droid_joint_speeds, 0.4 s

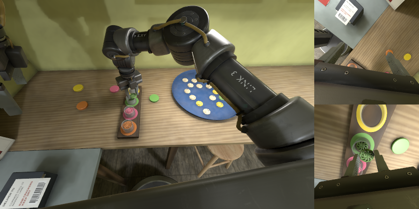R joints 104 -16 -117 57 -71 28 -41, 575 52 84, 0 0 -100, 42 -91 0, 39. L joints 156 25 -133 122 -77 49 93, 383 306 327, -11 28 -95, 93 36 0, 110. Torso joints 655. Base. Head -9 52. Camera 125 -10 544, 61 -9 -78, -15 -99 0

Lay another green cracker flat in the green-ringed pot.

[-0.05, -0.12, -0.09, -0.20, 0.02, 0.07, -0.05, 0.67, 0.00, 0.01, 0.00, 0.00, 0.00, 0.00, 0.00, 0.00, 0.000, 0.000, 0.000, 0.000, 0.00, 0.00]
